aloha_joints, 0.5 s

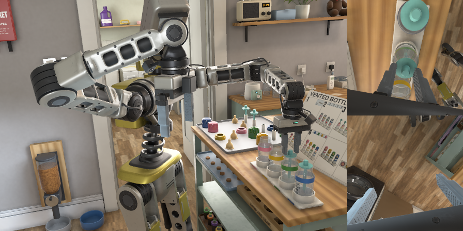R joints -3 112 34 113 -57 108 -145, 304 -353 367, 0 0 -100, 0 100 0, 110. L joints 96 25 -99 85 -84 84 5, 494 98 149, 0 0 -100, -81 -59 -1, 31. Torso joints 485. Base. Camera 647 -977 598, -47 83 -28, 88 48 -6
[1.681, 0.440, -1.735, 1.475, -1.465, 1.464, 0.079, 0.28, -0.051, 1.947, 0.598, 1.965, -0.989, 1.879, -2.530, 1.00, 0.485, 0.000, 0.000, 0.000]

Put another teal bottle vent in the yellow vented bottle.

[1.717, 0.459, -1.715, 1.488, -1.439, 1.504, 0.073, 0.29, -0.049, 1.947, 0.598, 1.966, -0.989, 1.880, -2.529, 1.00, 0.486, 0.000, 0.000, 0.000]
